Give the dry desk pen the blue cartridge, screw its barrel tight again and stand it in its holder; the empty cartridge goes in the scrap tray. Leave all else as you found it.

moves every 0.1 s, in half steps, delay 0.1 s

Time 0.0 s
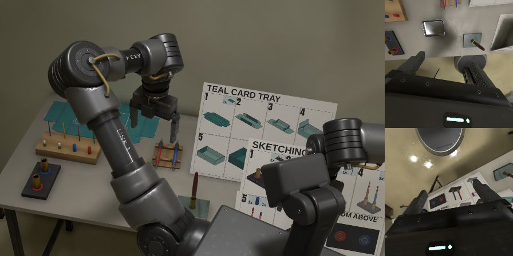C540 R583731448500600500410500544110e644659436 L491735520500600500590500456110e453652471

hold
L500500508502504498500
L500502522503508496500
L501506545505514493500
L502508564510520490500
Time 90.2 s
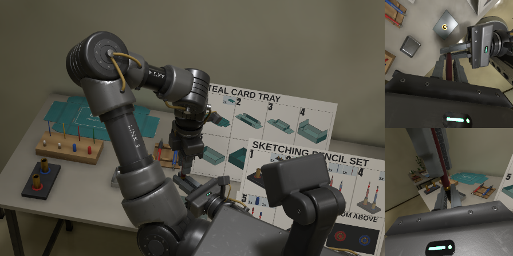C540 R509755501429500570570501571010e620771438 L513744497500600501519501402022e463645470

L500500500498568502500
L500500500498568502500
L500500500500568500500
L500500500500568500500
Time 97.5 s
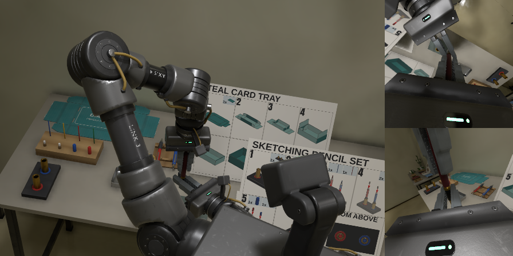C540 R509755501428500570570501571010e620771438 L513744497499600500401499485013e463645470

L500500498500466498500
L500500500500466500497
L500500500500468500497
L502500500500476500500
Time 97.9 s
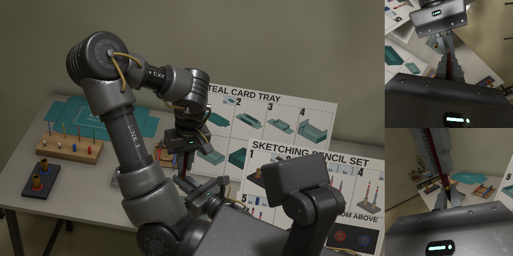C540 R509755501428500570570501572010e620771438 L513744497499600500407500463013e463645470

L500500500500488500497
L500498500500498500497
L500500500500500500497
hold
L500500498500492500500
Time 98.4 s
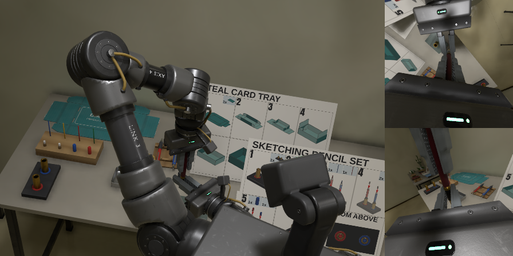C540 R509755501429500570570501571010e620771438 L513744497499600500409499458013e463645470

L500500498500466500497
L500498498500440500497
L500500500500428500500
L500500500500426500500
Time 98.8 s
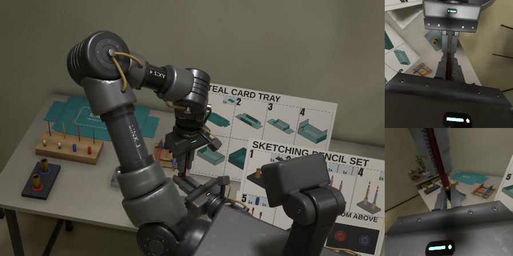C540 R509755501428500570570501572010e620771438 L513744497499600500428500431013e464645470

L500500500500424498500
L500498500500424500500
L500498498500424500500
L500500498500426500500
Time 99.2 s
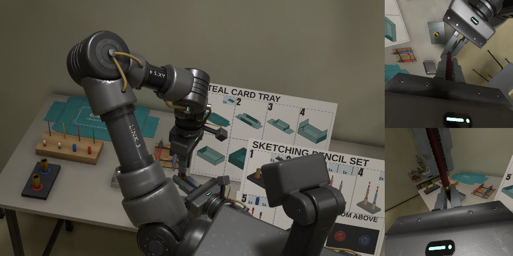C540 R509755501428500570570501572010e620771438 L513744497499600500477500403013e464644470

L502500498500426500500
L500500500500426500497
L500500500500424500497
L500500500500424500497
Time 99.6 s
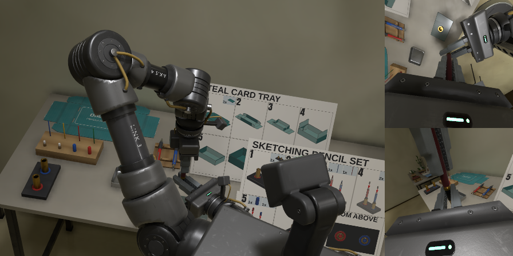C540 R509755501428500570570501572010e620771438 L513744497499600500521501402013e464644470

L500498500502424500497
L500498500502424500497
L500500498500434500497
L500500498500460498500
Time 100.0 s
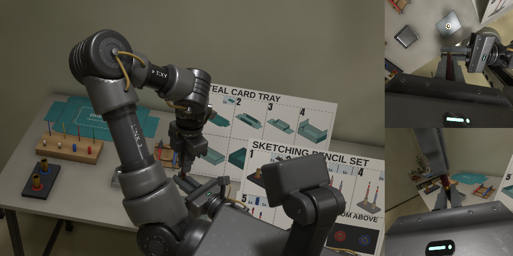C540 R509755501429500570570501571010e620771438 L513744497499600501568501427013e465643469

hold
L500500500500498500500
L500500500500500500497
L500500500500500500497
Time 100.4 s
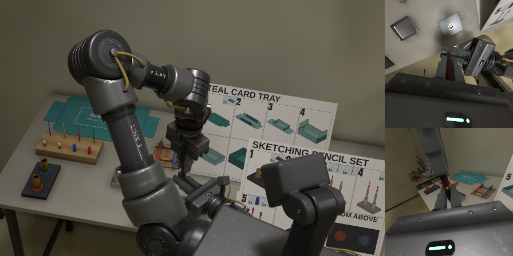C540 R509755501429500570570501571010e620771438 L513744497499600501570501429013e465643469

L500498500500500500497
L500498498500500500497e497504504
L502498500500500500497
L502498500500500500497e493510507
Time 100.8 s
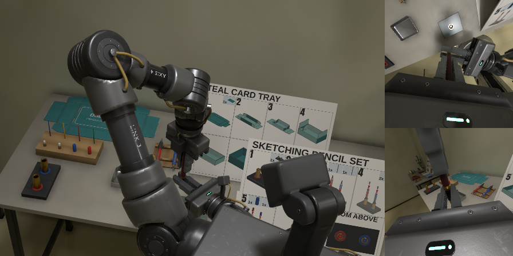C540 R509755501429500570570501571010e620771438 L513744497499600501570501429013e464644470

hold
L500496500e491510504
hold
L500496498500500500497e493510507
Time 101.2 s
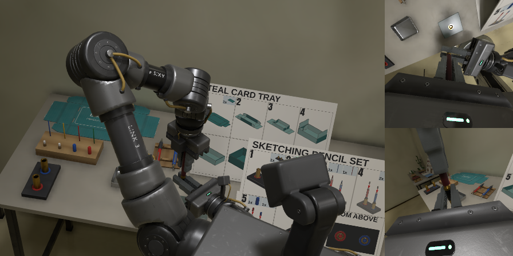C540 R509755501429500570570501571010e620771438 L513743497499600501570501429013e462646470

L502498498500500500497
L502498500500500500497e492510509
L500498500
Le493510507
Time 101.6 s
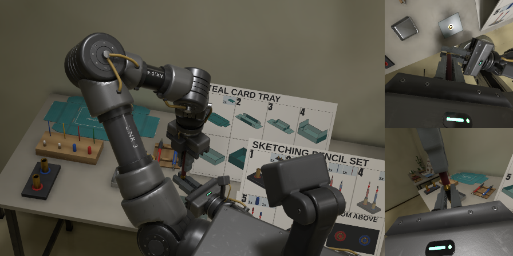C540 R509755501429500570570501571010e620771438 L514743497500600501570501429013e461647472

hold
hold
hold
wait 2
L500494498e496504501
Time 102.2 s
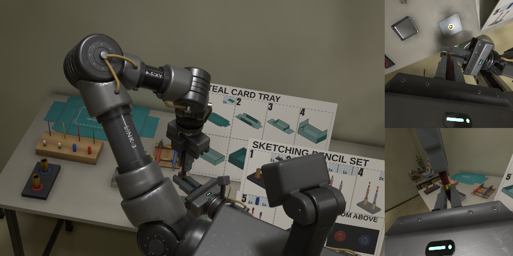C540 R509755501429500570570501571010e620771438 L514743497499600501570501429013e461648472

L500488498
L498480500e490506498
L500474500
L500470500e493500493
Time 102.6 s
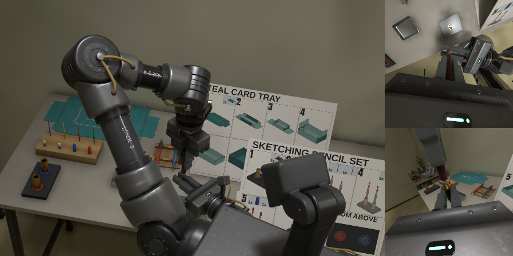C540 R509755501429500570570501571010e620771438 L513739497500600501570501429013e459649471

L500470500
L500472500
L500472498
L500472498
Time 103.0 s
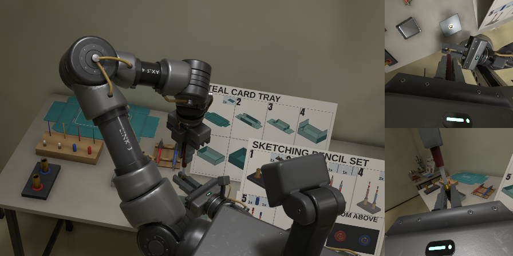C540 R509755501429500570570501571010e620771438 L513733497500600501570501429013e458647469

L500472498
L500470498
L502472500
L502476500
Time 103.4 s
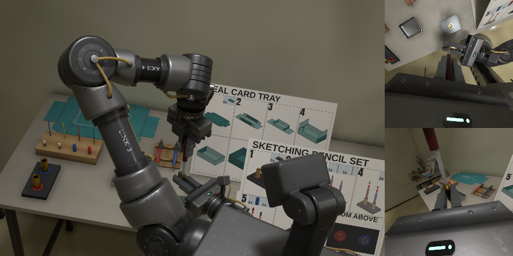C540 R509755501429500570570501571010e620771438 L513728497499600501570501429013e459645466

L502482500
L500490500
hold
hold
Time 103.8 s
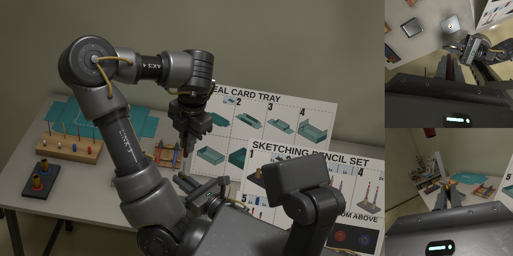C540 R509755501429500570570501571010e620771438 L513726497499600501570501429013e459644465

hold
L495502513
L490504531
L481508553
L474508568
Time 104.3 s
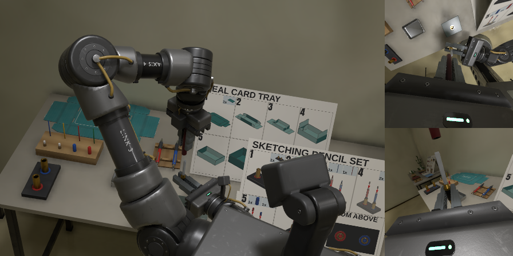C540 R509755501429500570570501571010e620771438 L512726502500600501570501429013e460645467

L471510576500500500497
L471514576500500500497
L477530567500500500497
L483548554
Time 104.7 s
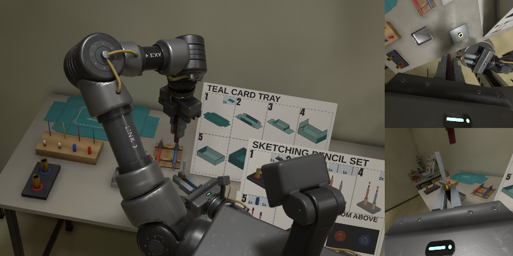C540 R509755501429500570570501571010e620771438 L506730517500600500570500429013e462647472

L487562544
L490568543502500500500
L490570541
L490572539
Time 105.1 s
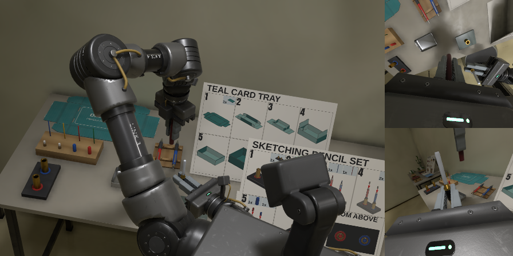C540 R509755501429500570570501571010e620771438 L504743525500600500570500429013e463654480

L491574535
L493574533
L495576526
L497580516
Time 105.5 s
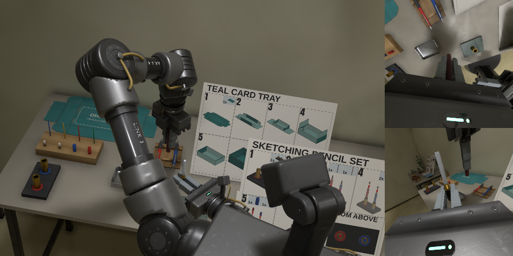C540 R509755501429500570570501571010e620771438 L502757532499600500570500429013e465662488

L498582510
L500582508
L501582506
L499582506
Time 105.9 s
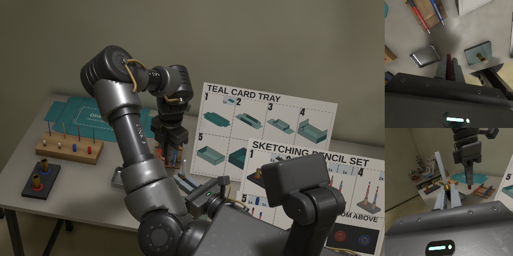C540 R509755501429500570570501571010e620771438 L502774534499600500570501429013e466670495

L497584504
L498580502
L498566500
L500546500
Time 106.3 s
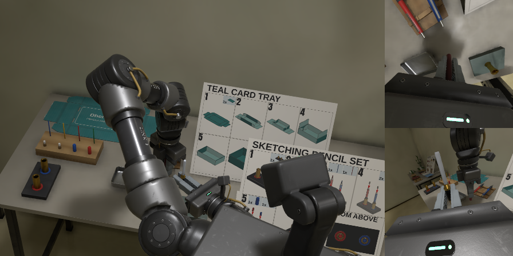C540 R509755501429500570570501571010e620771438 L502789534500600500570501429013e468680500

L500524500
hold
hold
hold
hold
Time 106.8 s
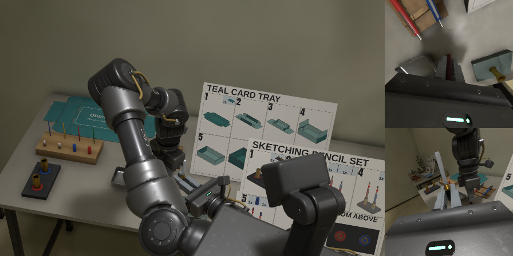C540 R509755501429500570570501571010e620771438 L502792534500600501570501429013e468682501

L500500500
L502502500
L502504500
L502506500
hold
L500504500
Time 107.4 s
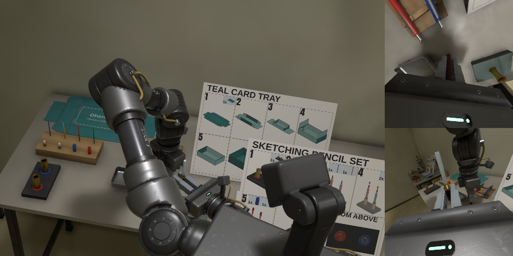C540 R509755501429500570570501571010e620771438 L502794534500600501570501429013e469682501

hold
L500502500
L500502500
hold
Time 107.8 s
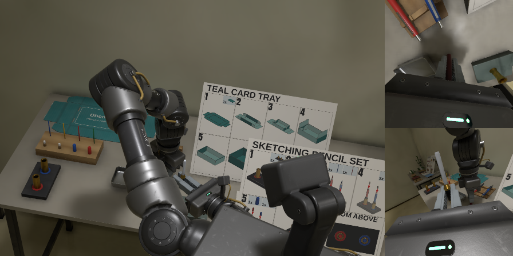C540 R509755501429500570570501571010e620771438 L502794535500600501570501429013e469683501

L500502498
L500502498
L500502498
L500502500
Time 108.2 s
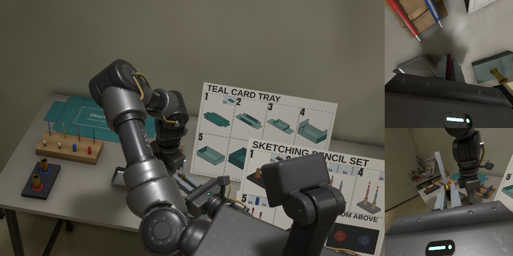C540 R509755501429500570570501571010e620771438 L502795534500600501570501429013e469683502

L500502500
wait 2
L500502500
hold
L500502500
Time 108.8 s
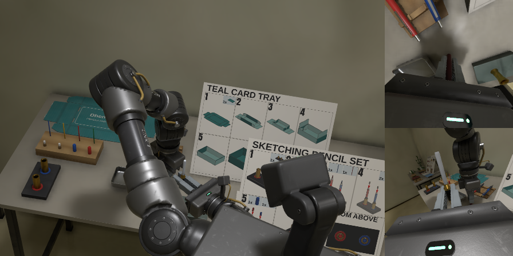C540 R509755501429500570570501571010e620771438 L502795534500600501570501429013e469683502

L500500500
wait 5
L500500500500500500514
L500500500500500500504
L500500500500500500515
hold
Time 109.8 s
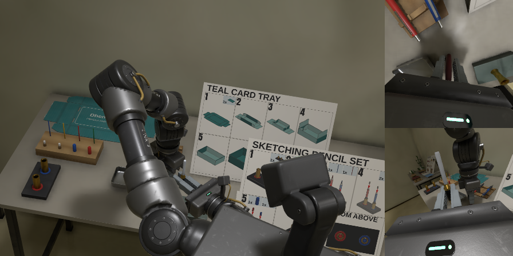C540 R509755501429500570570501571010e620771438 L502795535500600500570501429024e469683502

hold
hold
hold
hold
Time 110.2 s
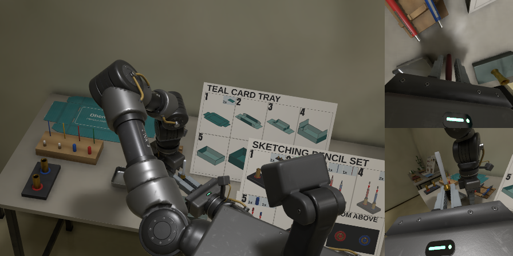C540 R509755501429500570570501571010e620771438 L502795535500600501570501429028e469683502

L502486498
L502468498
L500446498
L496432497
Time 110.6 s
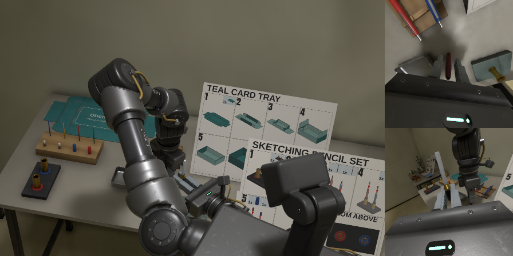C540 R509755501428500570570501571010e620771438 L502788534500600501570501429028e468680500

L498424498
L502424498
L502426498
L501426494
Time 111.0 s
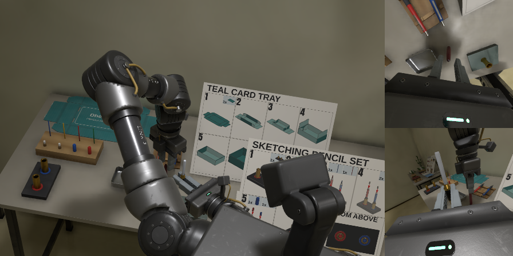C540 R509755501429500570570501571010e620771438 L502775534500600501570501429028e466671495

L501428486
L502428478
L507430475
L509430475
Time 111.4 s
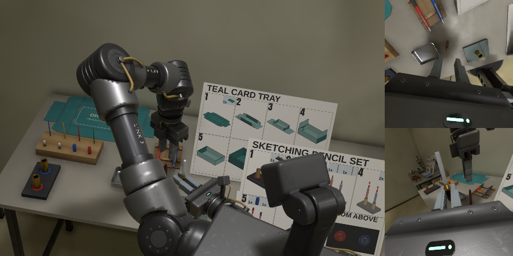C540 R509755501428500570570501572010e620771438 L502761531500600501570501429028e464663489

L510430478
L511430476
L512434468500502500500
L515442456
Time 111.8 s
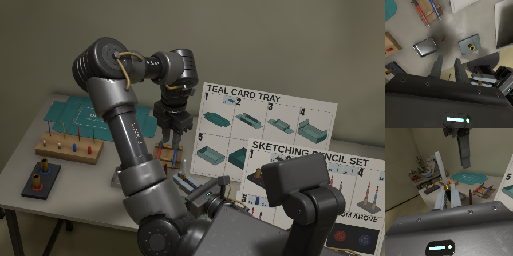C540 R509755501428500570570501571010e620771438 L504747526500600501570501429028e463656482

L518448450498504500500
L518450449498506502500
L519450447498506502500
L519452443498506500500
